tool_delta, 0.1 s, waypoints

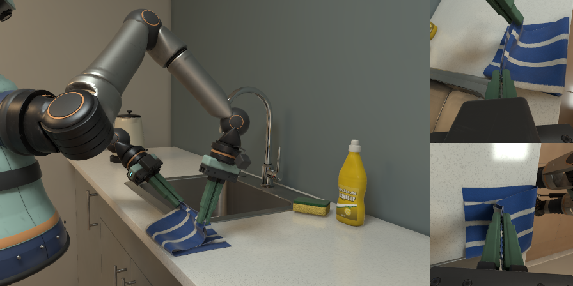R -20 290 864, -29 95 -12, -88 -31 -36, 3. L -89 281 966, 72 62 -31, -61 35 -71, 3. Camera 1260, 0 13 99, 100 -2 0

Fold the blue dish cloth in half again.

R493469517495499499497 L484488521507502504502
